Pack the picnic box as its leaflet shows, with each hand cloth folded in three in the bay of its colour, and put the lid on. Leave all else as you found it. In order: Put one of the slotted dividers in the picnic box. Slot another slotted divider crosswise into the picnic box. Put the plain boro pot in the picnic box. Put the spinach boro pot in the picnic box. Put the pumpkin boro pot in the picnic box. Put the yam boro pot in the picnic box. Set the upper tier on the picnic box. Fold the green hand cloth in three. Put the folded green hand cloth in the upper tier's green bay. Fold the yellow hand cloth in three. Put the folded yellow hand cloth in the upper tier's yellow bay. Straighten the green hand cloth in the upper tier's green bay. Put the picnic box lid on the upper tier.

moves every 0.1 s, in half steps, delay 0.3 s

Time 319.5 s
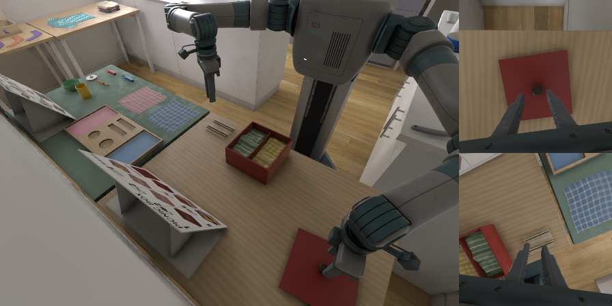C548 R479630443500600501469499595032e445576519 L561660294500600500451500413050e637588334

R548516435499540498500
R545518437499540498500
R543522441497540500500
R541526445498538501500
R541530448498538501500
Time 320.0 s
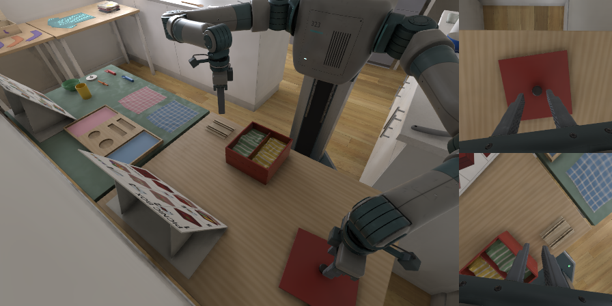C548 R490634428499600500500500600028e446578499 L561661294500600500451500413050e637588334

R541530448500538500500
R539528452497538500500
R538528455497538500500
R538528458497538500500
R536528459500536500500
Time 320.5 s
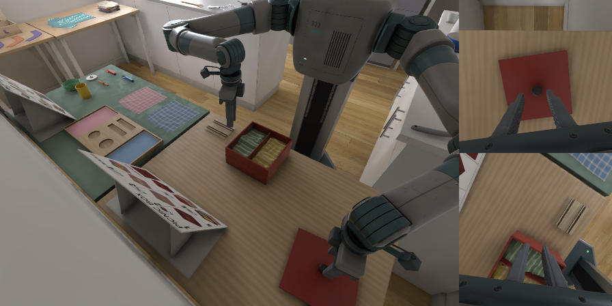C548 R499640415499600501530500595028e449582483 L561661294500600500451500413050e637587334

R532530463500532500500
R525536470500528500500
R518538481e513520477
R511536489497508500500
R507532492
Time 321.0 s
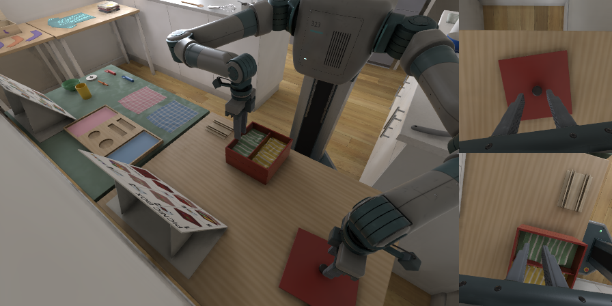C548 R507646405500600501555500583028e454587471 L561661294500600500451500413050e637587334

R502532496
R502530499
R503530500
R501526502
R500522503
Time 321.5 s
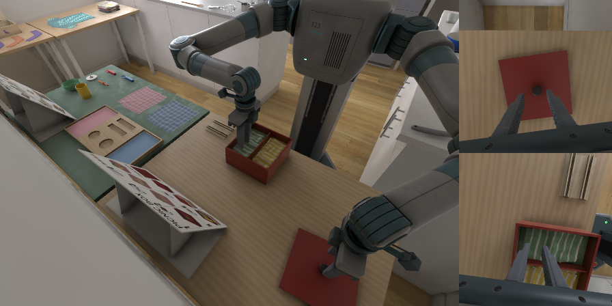C548 R509655402500600500562500579028e456592468 L561661294500600500451500413050e637588334

R500516503
R500510503
hold
hold
hold
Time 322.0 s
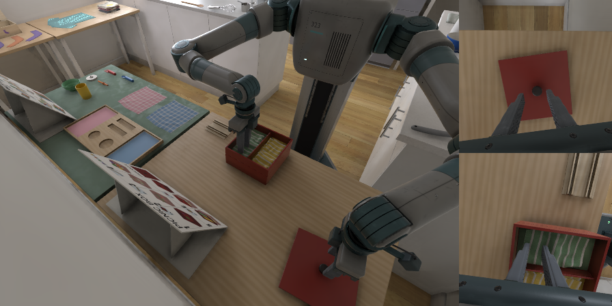C548 R509661402500600500562500579028e457595468 L561661294500600500451500413050e637588334

hold
hold
R500498503
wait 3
R500502503
R501506504
R502510506
R504510505
R504510505
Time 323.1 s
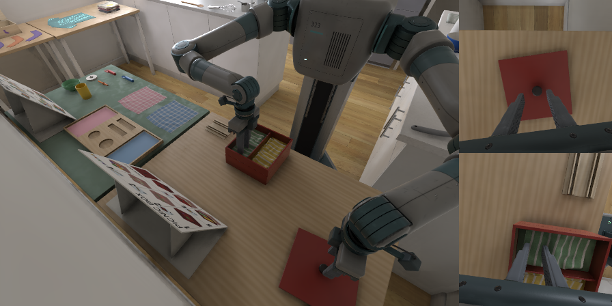C548 R509661402500600500562500579028e457596469 L561661294500600500451500413050e637588334

R502508503
R502508503
hold
hold
R501508504502500499497
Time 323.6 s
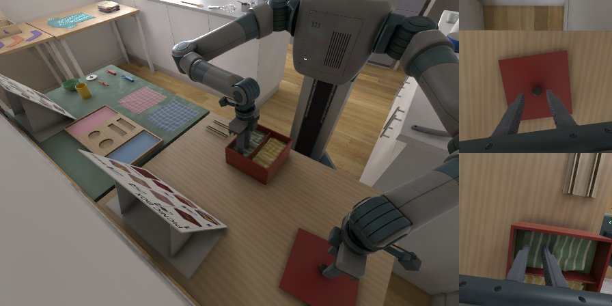C548 R509663402499600499562501579028e457597469 L561661294500600500451500413050e637588334

hold
R501506504
hold
R502504503500500500497
R502504503500500500497
R502506503500500500497
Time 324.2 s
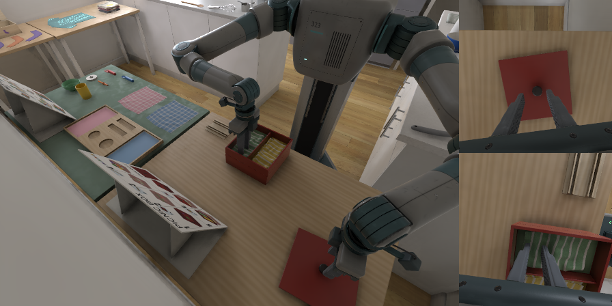C548 R509663402500600500562501579025e457597469 L561661294500600500451500413050e637588334

hold
R501504504502500499497
hold
R501506504502500499497
hold
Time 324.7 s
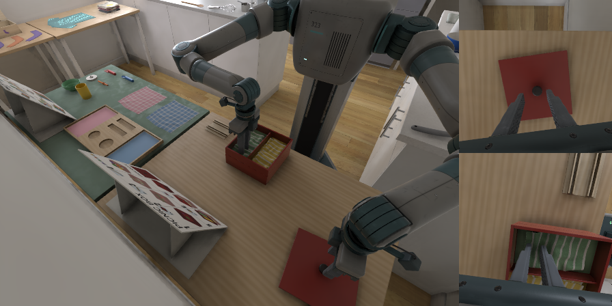C548 R509663402499600499562501579020e457597469 L561661294500600500451500413050e637588334

hold
hold
R501504504500500500496
hold
R501506504
hold
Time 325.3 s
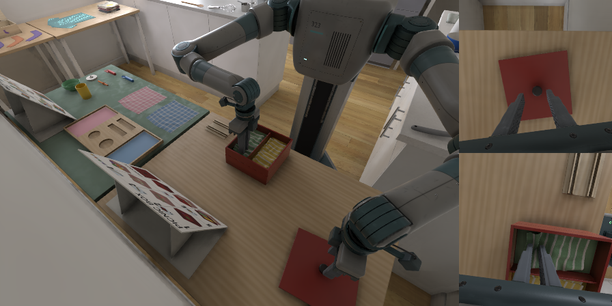C548 R509663402499600500562501579014e457597469 L561661294500600500451500413050e637588334

R501506504502500499497
hold
hold
hold
R501504504500500500497
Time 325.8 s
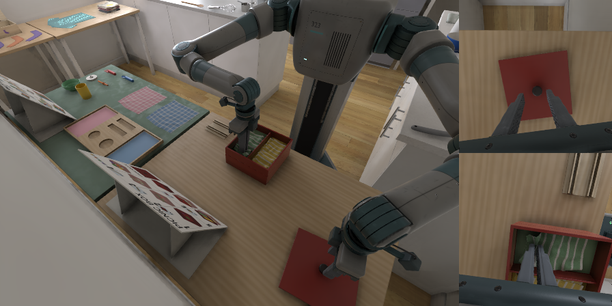C548 R509663402499600499562501579006e457597469 L561661294500600500451500413050e637588334

hold
R500506503
hold
R500506503502500499497
hold
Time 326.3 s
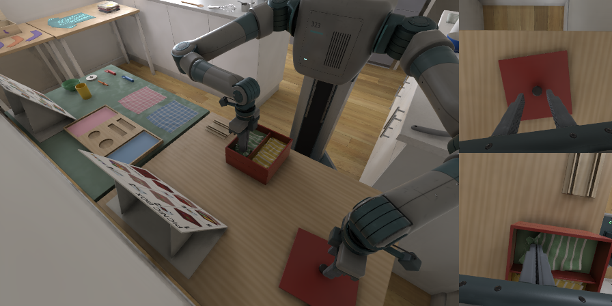C548 R509663402499600499562501579002e457597469 L561661294500600500451500413050e637588334

hold
R501506504500500500504
hold
hold
hold
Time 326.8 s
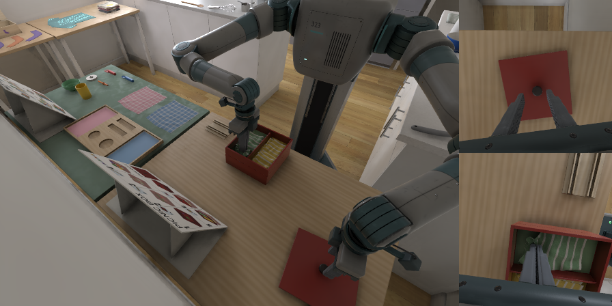C548 R509663402500600500562500579002e457597469 L561661294500600500451500413050e637588334

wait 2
R501498502
R502498503
R502492503
R502484503502500499500
R504476505
R504472505
R504472505
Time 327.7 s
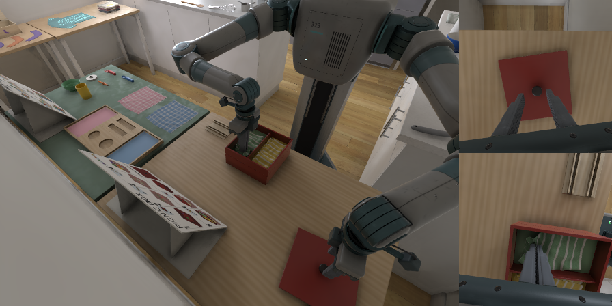C548 R510663402500600500562500579002e457597469 L561661294500600500451500413050e637588334

R502474506503498500500
R504480505
R502486503
hold
hold
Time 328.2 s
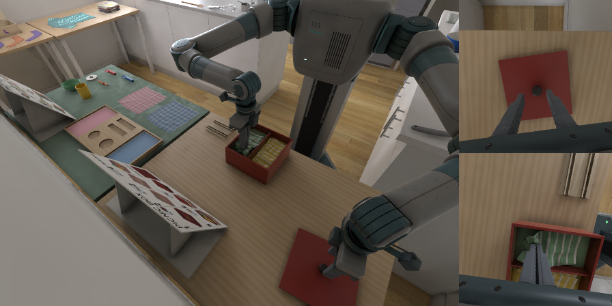C548 R510657403500600501562500579002e456594468 L561661294500600500451500413050e637588334

hold
R498498501
R497498500
R495500497
R491502492
R490504490
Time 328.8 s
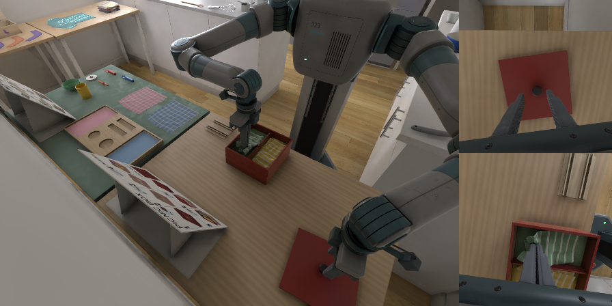C548 R510656403500600501561499579002e457593468 L561661294500600500451500413050e637588334

R489504489
R489504489
R489502489
R494502492
R496500495
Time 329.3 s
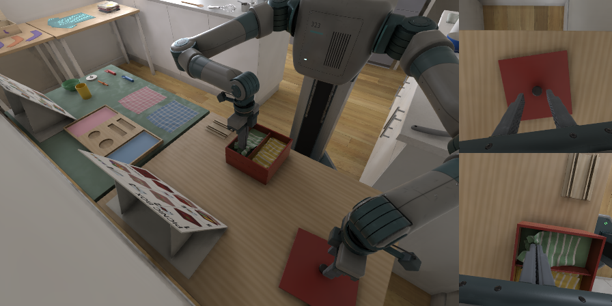C548 R508657401500600502561499579002e457593467 L561661294500600500451500413050e637588334

R499500498
hold
hold
hold
R500500503
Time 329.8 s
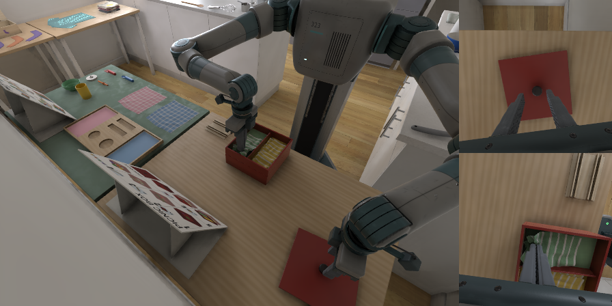C548 R507657399500600501561499579002e457593467 L561661294500600500451500413050e637588334

R501502504
R502506506
R503508508
R503510508
R503510508
R502512509
R502510509
R502508509
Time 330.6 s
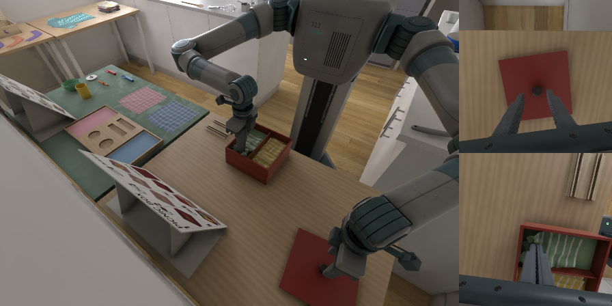C548 R507659400500600501561499579002e457594467 L561661294500600500451500413050e637588334

R502504506
R501502504
hold
hold
hold
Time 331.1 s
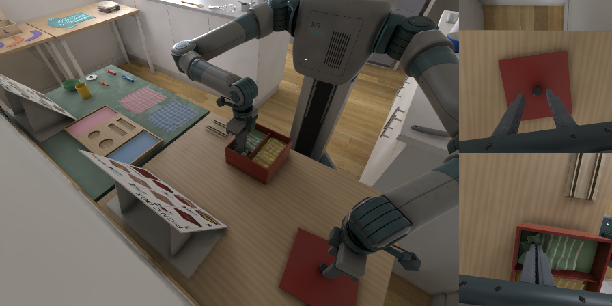C548 R508661401500600501561499579002e457595468 L561661294500600500451500413050e637588334

R500498503500500500514
R501496504500500500507
R501494504
R501492504500500500506
R501490504
R501488504500500500510
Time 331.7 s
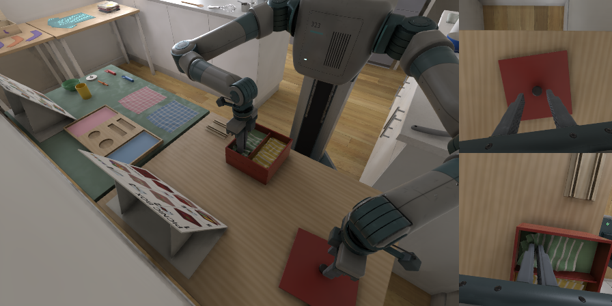C548 R507661401500600502561499579008e457596468 L561661294500600500451500413050e637588334

R504484505
R505482506500500500520
R506480508
R507482509500500500516
R508486514
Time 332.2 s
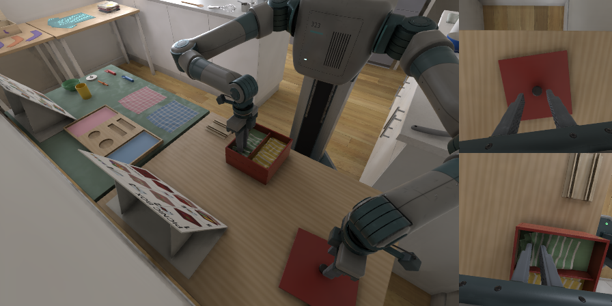C548 R508659402500600502561499579028e457594469 L561661294500600500451500413050e637588334

R510492515499500498516
R511494517
R509498518500500500513
R511500517
R510502515
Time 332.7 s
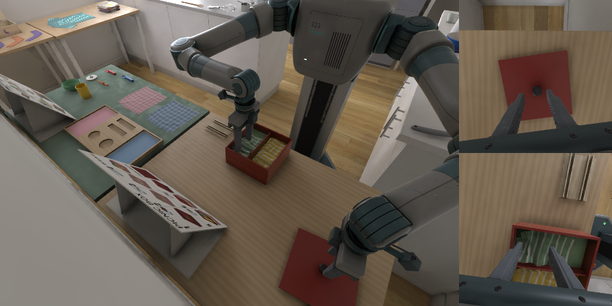C548 R509656404500600501561499579060e456593469 L561661294500600500451500413050e637588334

R507506512
R505510509
R502514506
R500516503500500500504
R500514503
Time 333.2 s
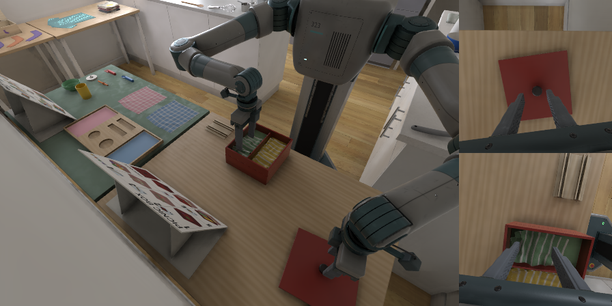C548 R511657407500600501561499579073e456594470 L561661294500600500451500413050e637588334

R500512503498500501497
R501508502
R501506502
hold
hold
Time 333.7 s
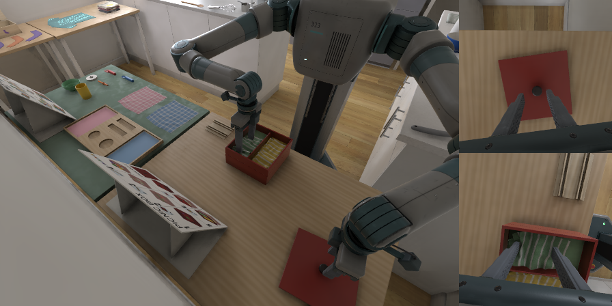C548 R511660407500600501561499579073e456596470 L561661294500600500451500413050e637588334

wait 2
R500504503
R500510503
R500514503
R501512502
R501510502
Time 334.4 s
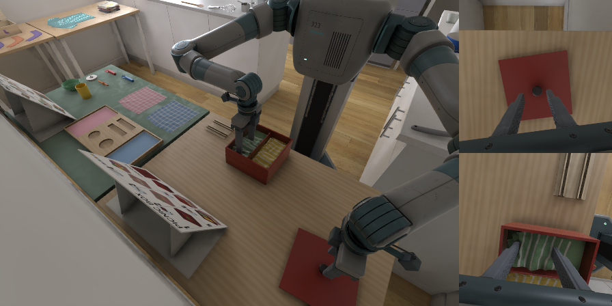C548 R511661407500600501561499579073e456596471 L561661294500600500451500413050e637588334

R501508502
hold
hold
R501508502502500499504
R502506503
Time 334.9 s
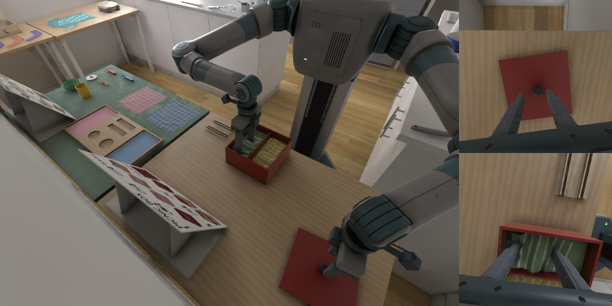C548 R511663407499600501561500579073e456597471 L561661294500600500451500413050e637588334

R502504506500500500505
R503504508
R503504508502500499504
R503504508
R503504508502500499503
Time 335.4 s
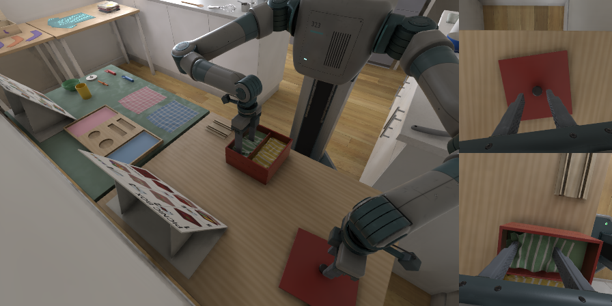C548 R511663407499600501561500579080e456598471 L561661294500600500451500413050e637588334

R505504509
R505504509500500500503
hold
R503504508502500499504
R503504508
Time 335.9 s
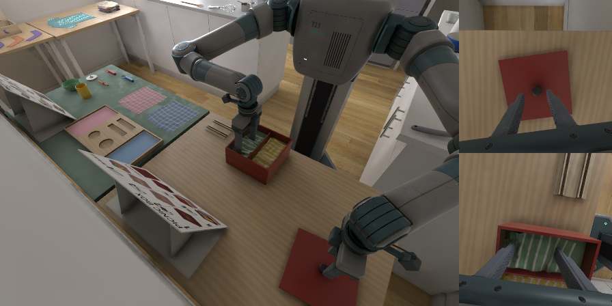C548 R512663408500600501561500579090e456598471 L561661294500600500451500413050e637588334

R503504508502500499503
R505504509
R505504509500500500503
R505504509
R506504508502500499504
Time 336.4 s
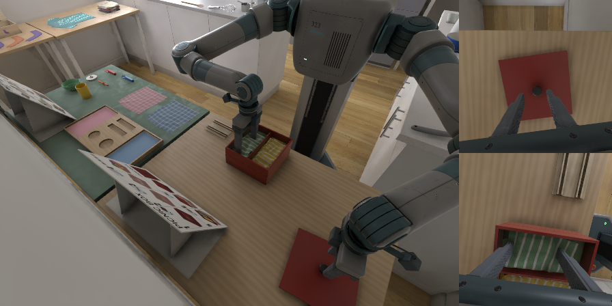C548 R513663409500600501561500579097e456598471 L561661294500600500451500413050e637588334

hold
R503504508502500499503
R505504509
hold
hold
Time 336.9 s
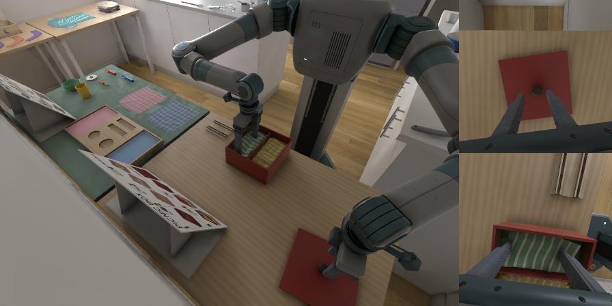C548 R513663410500600501561499579106e456598472 L561661294500600500451500413050e637588334

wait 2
R502498503500500500500
R504496505
R502488503
R502480503
R501470502
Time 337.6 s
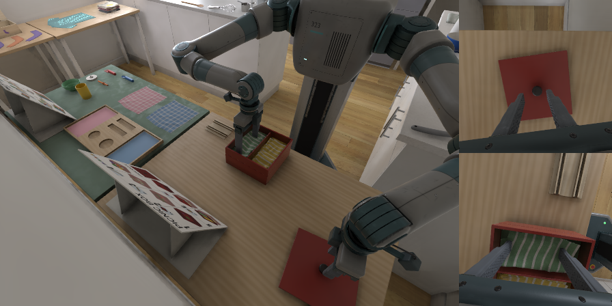C548 R514663410500600500561500579106e456598472 L561661294500600500451500413050e637588334

R502466503
R500464503500502500500
R499464506
R495464507
R492466509500498500496
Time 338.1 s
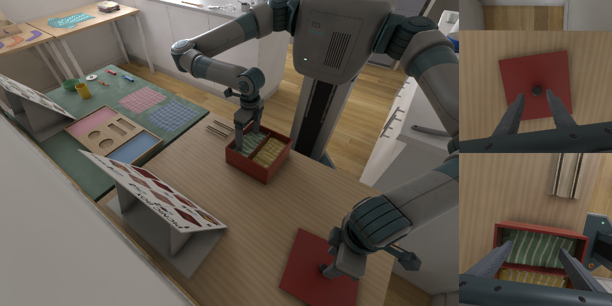C548 R514658410500600501561500579106e456596471 L561661294500600500451500413050e637588334

R483462521502492499500
R475456533500486500496
R464452546500482500500
R461454554500480500496
R459456555502480499500
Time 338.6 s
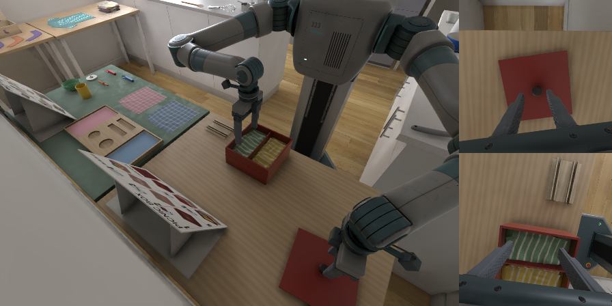C548 R512650412500600501560499580098e454591472 L561661294500600500451500413050e637588334

R459458555500480500496
R460460556501480502500
R458462560501480502500
R454468564503476500500
R450474569502474499495
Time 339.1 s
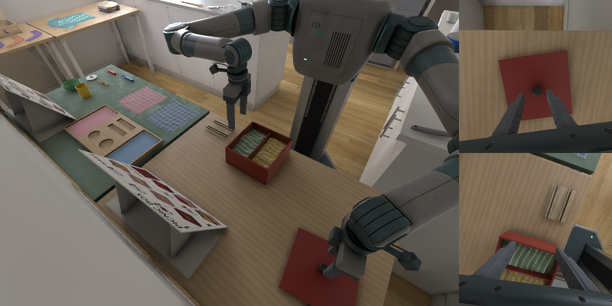C548 R503640424500600500547500588090e449585486 L561661294500600500451500413050e637588334

R446478570502470499500
R445478569500470500500e491482599
R442478568500470500500
R443476567500470500496
R446478565501470502500
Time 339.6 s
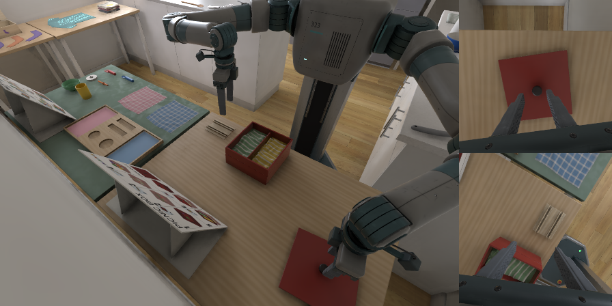C548 R492634438500600501528499596085e445581504 L561661294500600500451500413050e637588334

R453482560501474502500
R461484548501478502500
R471486538502482499500
R480488526500488500500
R486492518500492500500
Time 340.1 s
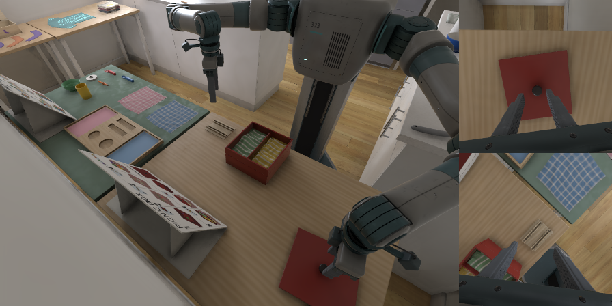C548 R480630452500600500506500600081e445577526 L561661294500600500451500413050e637588334

hold
hold
hold
hold
hold
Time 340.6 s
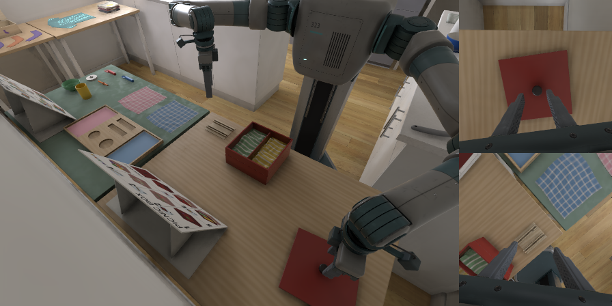C548 R476628457500600500498500600081e446577534 L561661294500600500451500413050e637588334

hold
hold
R503498500
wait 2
Re501494494 L503504500
L502510499500500500496
L499524498
L499536498
L500544497
R503498500 L499544496500500500497
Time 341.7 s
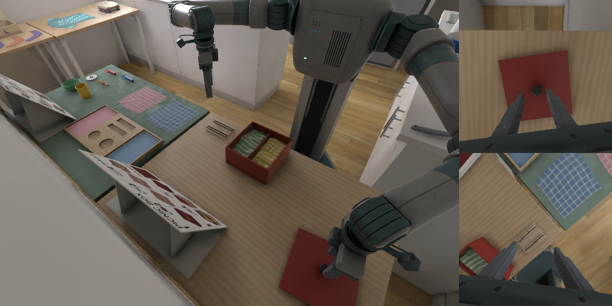C548 R476628456500600501498499600081e446576534 L561661294500600500451500413046e636587334

L500540497
L501534502
L502528503
L501524502
L503516500
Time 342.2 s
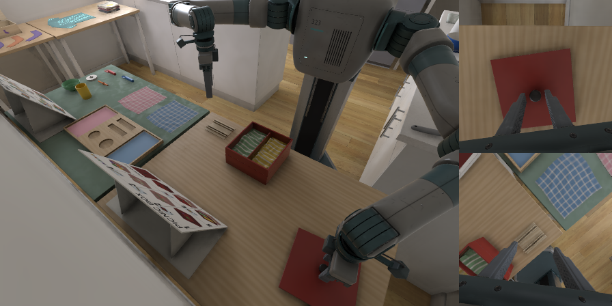C548 R476628456500600501498499600081e447576534 L560670293500600501451501413043e634592335

L501510502
hold
hold
hold
hold
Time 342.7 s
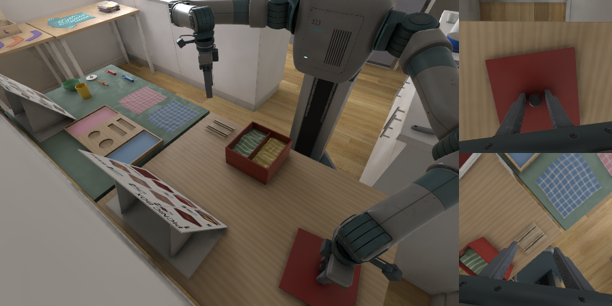C548 R476628456500600501498499600081e447576534 L561676293500600501451501413043e633594335

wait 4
L501498502498500501493
hold
hold
hold
L501498502500500500493
hold
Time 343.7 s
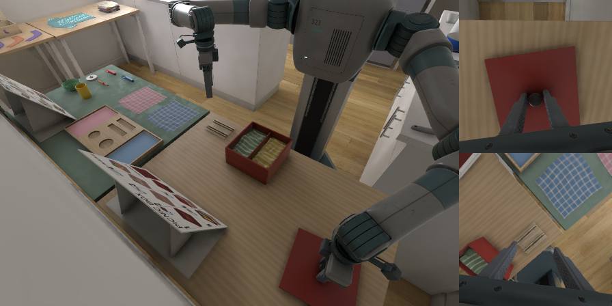C548 R476628456500600501498499600081e447576534 L560676293500600500451500413036e634594335

L501498502500500500493
hold
hold
hold
L504498502500500500493
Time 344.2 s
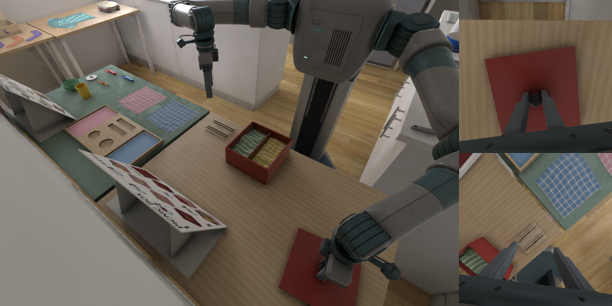C548 R476628456500600501498499600081e446576534 L560676293500600500451500413027e633594335

L504498502500500500504
hold
hold
L501498502
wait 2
L501494502
L500488503
L500478503
L501466504
L502456506
L501448507
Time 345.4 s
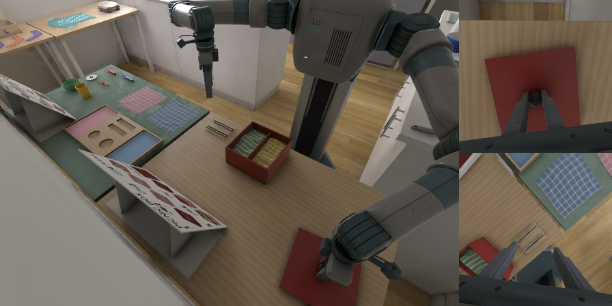C548 R476628456500600501498499600081e447576534 L560675294500600500451500413027e634594335

L500446510
L498448517
L495450526
L490448536
L484446545502502499500
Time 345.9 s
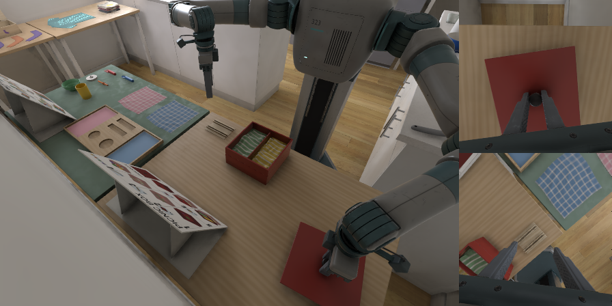C548 R476628456500600501498499600081e447576534 L560666295500600500451500413027e635590334

L479446554
L478450560500504500500
L481454563
L484456564
L482456562503502500500
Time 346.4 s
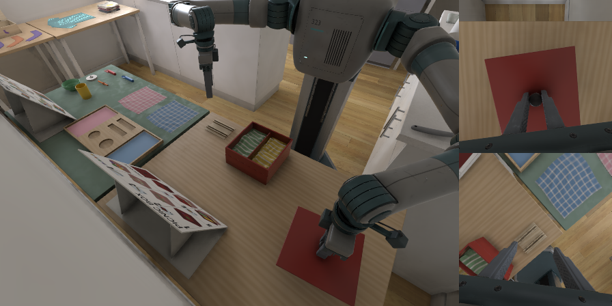C548 R476628456500600501498499600081e447576534 L557655304500600500451500413027e637585333

L479460564
L479468570502504499500
L476476577
L476482582500504500500
L472488585
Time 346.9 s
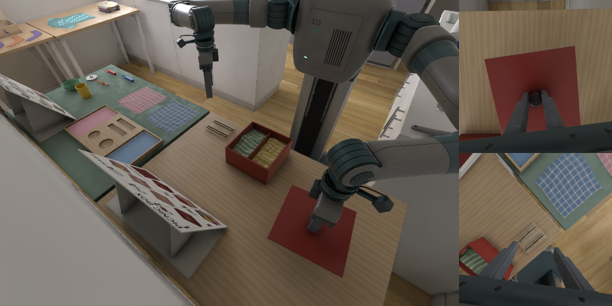C548 R476628456500600501498499600081e447576534 L552646318500600500449500414027e636581333

L474490587501504502500
L475492585
L476492587501504502500
L475492585502504499500
L474492584502504499500
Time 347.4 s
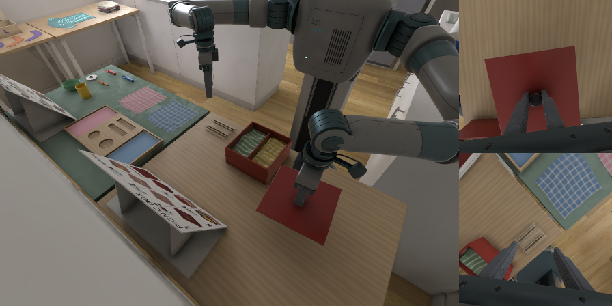C548 R476628457500600501498499600081e447576534 L546643336500600500447500415027e632581334

L474490584500504500500
L477490584500504500500
L478490586
L478490586501504502500
L478492586501504502500
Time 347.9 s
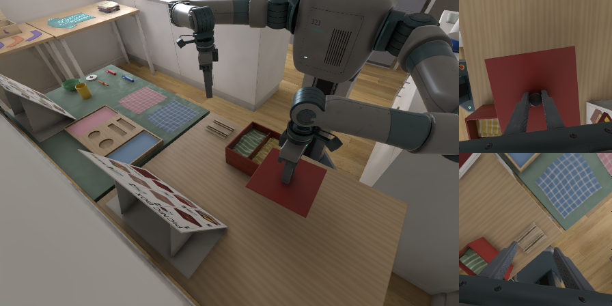C548 R476628457500600501498499600081e446576534 L540642355500600500444500417027e623581335

L478492586
L476492587502504499500
L475494588
L472494588500504500500
L472496585e435496528
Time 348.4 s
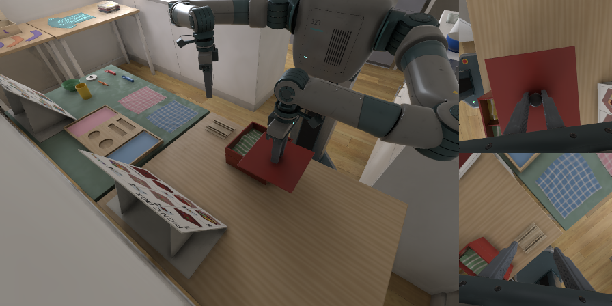C548 R476628457500600501498499600081e446576534 L535640374500600500442500418027e613581338

L476498580501504502500
L481502570
L484506564
L484508558500502500500
L487512548
